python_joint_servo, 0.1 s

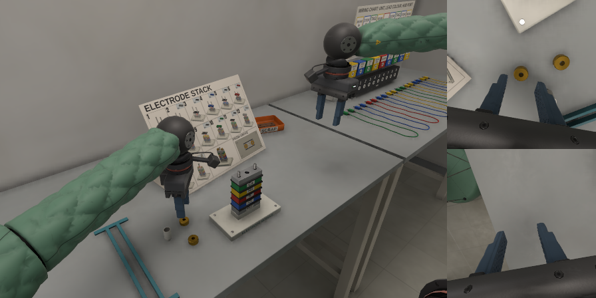R joints 126 29 -102 110 -59 86 -36, 631 8 221, 0 0 -100, 93 38 0, 46. L joints 135 81 -125 127 101 -94 114, 557 451 61, 0 0 -100, -94 35 0, 42. Torso joints 477. Camera -14 489 561, 83 -22 -51, -26 -96 -2
right.servo_j([2.198, 0.508, -1.780, 1.915, -1.027, 1.498, -0.630])
right.gripper.move(0.046)
left.servo_j([2.352, 1.406, -2.176, 2.217, 1.756, -1.634, 1.997])
left.gripper.move(0.042)
torso.move(0.477)

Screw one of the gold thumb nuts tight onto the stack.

left.servo_j([2.345, 1.407, -2.179, 2.218, 1.749, -1.628, 2.023])
